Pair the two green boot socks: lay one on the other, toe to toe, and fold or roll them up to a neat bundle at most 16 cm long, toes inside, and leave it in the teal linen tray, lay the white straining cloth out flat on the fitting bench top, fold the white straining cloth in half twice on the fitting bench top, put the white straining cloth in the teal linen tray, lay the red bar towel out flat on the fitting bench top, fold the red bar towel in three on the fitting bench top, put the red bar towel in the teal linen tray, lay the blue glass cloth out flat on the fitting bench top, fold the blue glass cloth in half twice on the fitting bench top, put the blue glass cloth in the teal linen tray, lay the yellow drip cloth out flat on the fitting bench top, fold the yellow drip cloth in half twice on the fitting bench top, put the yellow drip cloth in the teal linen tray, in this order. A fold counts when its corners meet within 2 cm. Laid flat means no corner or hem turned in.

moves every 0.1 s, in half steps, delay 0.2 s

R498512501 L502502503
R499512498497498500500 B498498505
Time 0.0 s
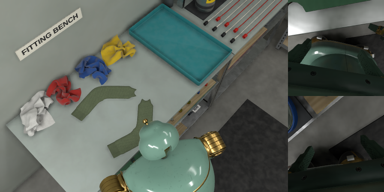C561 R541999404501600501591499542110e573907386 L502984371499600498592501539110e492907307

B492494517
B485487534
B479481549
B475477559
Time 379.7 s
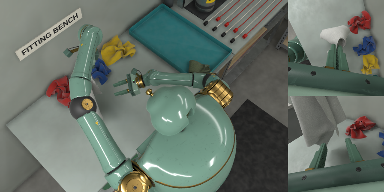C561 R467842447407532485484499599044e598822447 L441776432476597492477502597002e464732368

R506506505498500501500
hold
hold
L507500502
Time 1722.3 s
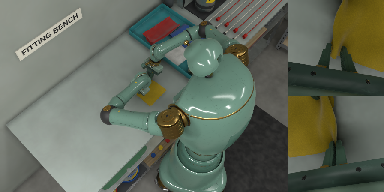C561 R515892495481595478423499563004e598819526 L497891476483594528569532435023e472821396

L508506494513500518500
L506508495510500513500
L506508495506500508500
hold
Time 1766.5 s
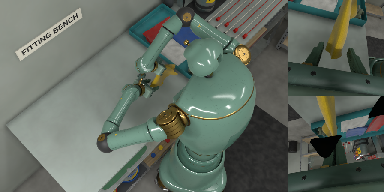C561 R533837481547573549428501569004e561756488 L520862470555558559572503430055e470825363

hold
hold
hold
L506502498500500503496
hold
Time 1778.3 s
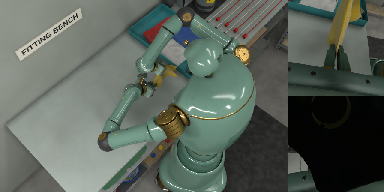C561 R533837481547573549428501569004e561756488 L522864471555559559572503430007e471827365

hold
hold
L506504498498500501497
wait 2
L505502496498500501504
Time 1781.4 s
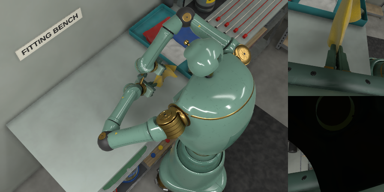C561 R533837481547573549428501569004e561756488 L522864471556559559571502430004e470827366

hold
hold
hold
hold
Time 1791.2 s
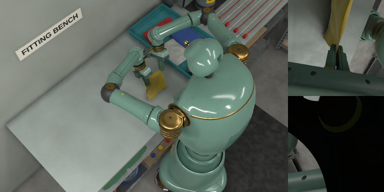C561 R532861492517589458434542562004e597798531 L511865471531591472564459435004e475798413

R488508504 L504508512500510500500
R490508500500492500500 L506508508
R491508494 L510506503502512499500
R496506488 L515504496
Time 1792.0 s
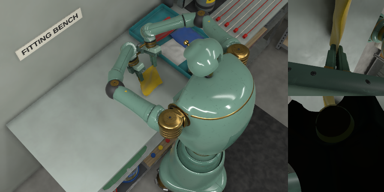C561 R522865501518589458434543562004e589800527 L503869480530591472564459435004e480800419

R515498466
hold
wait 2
R513498470501488502500 L534500485
R508502474502488503500 L529504488502516499500
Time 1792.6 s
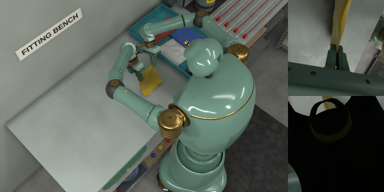C561 R522865501518589458434543562004e589800527 L502869480530591473564459435004e480800419

R500508477502488506500 L527508492506518501500
R496514478502488506500 L525512496507518502500
R493516480503488508500 L526514501507516502500
R491518482506486508500 L527518502507516502500
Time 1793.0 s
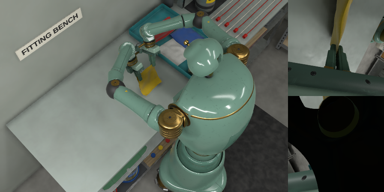C561 R520866503516590460433540563004e588801527 L500870481529592474564461434004e480801419

R492522479507486510500 L530520503508518504500
R491522474506486511500 L532520503511520504500
R491522474506484511500 L535518504511520504500
R492526473506484511500 L537520502511520504500
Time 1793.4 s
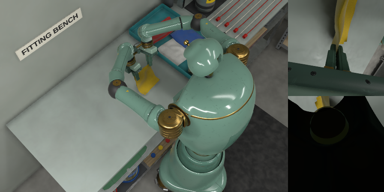C561 R515871507512593464432534565004e586803525 L496875485525594477566466433004e482804421

R493526468503484510500 L540518503510520503500
R494524462503484510500e445530457 L544518502510520503500
R493524458502482509500 L553518500508520501500
R492524453502482509500 L558520501507522500500e562528549
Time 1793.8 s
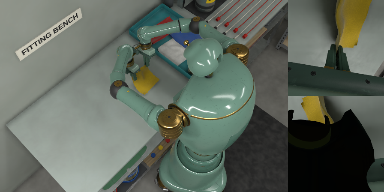C561 R511878511506595468430527566004e584807523 L492881489520596483567473430004e484807422

R496524448500480507500 L560518503506524498500
R497520447 L561512501506524498500
R498510441498480507500 L568508494
R501502434 L572504489506526495500
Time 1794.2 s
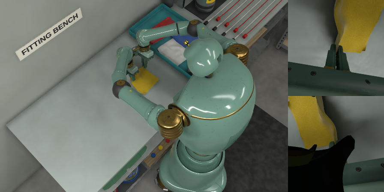C561 R508886514503596472429522567004e582811521 L489887492517597486568478430004e487809424

hold
L580492490504526495500
hold
hold
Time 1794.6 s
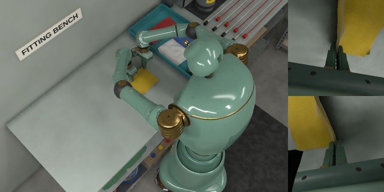C561 R507890515502596473429521568004e581813519 L488890493516598487568480430004e488811425

L583490487
hold
R505484426
hold
hold
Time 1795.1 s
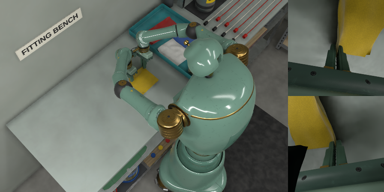C561 R507890516502596473430520568004e581813520 L487890493516598487569480430004e488811425

hold
R505484426496476505506 L582490489504526495505
R503484430499476508518 L580490493508526497517
R499484433500476510500 L576490495509526498500
R498484434500476510513 L573488497510524500513
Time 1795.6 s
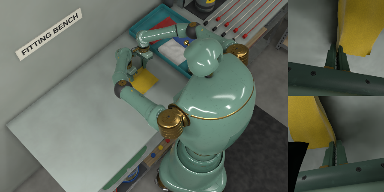C561 R506890516501596473430520568010e581813520 L487890493515598487569480430008e488811425

R496484438503478510500 L568490501511522502500
R494484442504478512503 L566490505511522502504
R493484445504478512500 L564488505511522502500
R491484444502480513503 L562486506510524503500
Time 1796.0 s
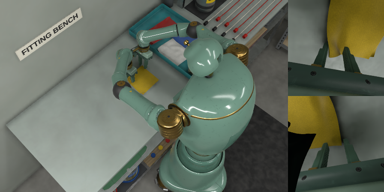C561 R505889518497597477428514568035e582812520 L486890495511599493570487429034e486811424

R491482444504480512500 L561486501510522503500
R491482444503480510500e452510463 L563486500510522503504e540510533
R493484440502482509500 L564486499508522501500
R494484439 L567486499
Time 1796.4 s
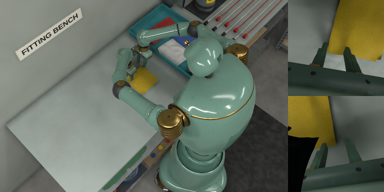C561 R502889521491598483427505568041e583811521 L483890498505600498570495429038e486810423

R501488434498480504500 L570492493502520496500
R503488430496480505504
L574494489
hold
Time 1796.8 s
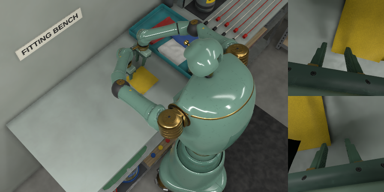C561 R501888522489598486427501569041e582810522 L482889499501600501570500429042e485808423

R503488430497480502497
hold
hold
hold
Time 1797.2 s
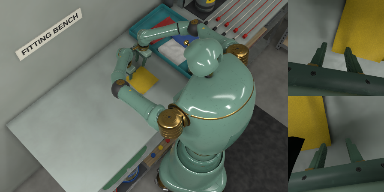C561 R501888522488598486427501569045e583810522 L481889499501600501570500429042e485808423

hold
R505480431 L574482492504522495504
R505470434500482503504 L571470491505520496500
R505458436502482503500 L567458492508518497500
R504452439504482505500 L564452492509518498500
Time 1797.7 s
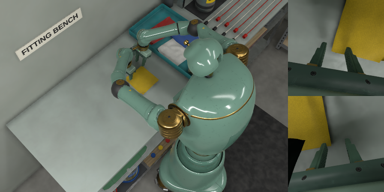C561 R501887522488598486427501569042e583810522 L481888499501600502570501429046e485807423

R510452437502484503500 L562454486508518497500
R519456433501486502500 L564458479
R531462429500486500500 L567464469502514496505
R543466428500488497503 L571468461502512496503
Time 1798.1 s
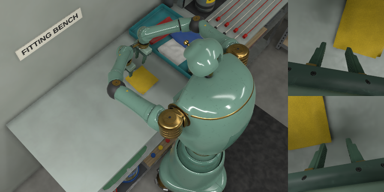C561 R501880522486599491428496569046e585805524 L481879499500600508571506429046e480802419

R551474429500490497500 L572476456502510496500
R553480430500492497500e492498496 L568484454e502506503
R547488437 L560490457500508497500
R537492447499492498500 L549494465
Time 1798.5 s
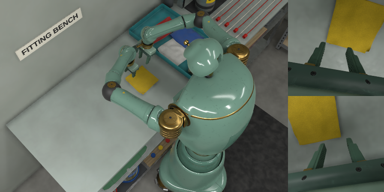C561 R507873516487599493428496570049e591800528 L487873494501599510571506430049e475797414

R526498461499494498500 L538498474
R515498474499494498504
hold
R508500481500496500497
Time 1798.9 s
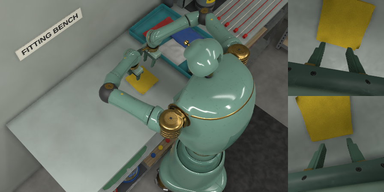C561 R514871510488599493428496569049e594797530 L493872489502599511570506429049e473795410

R508500481500496500500
hold
hold
hold
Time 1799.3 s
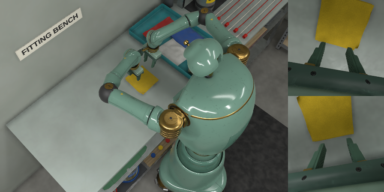C561 R514871509488599493428496569049e594797530 L493872488502599511570506429049e473795410

hold
hold
R506500485
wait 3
R501504484499494498500 L513502498499504498500
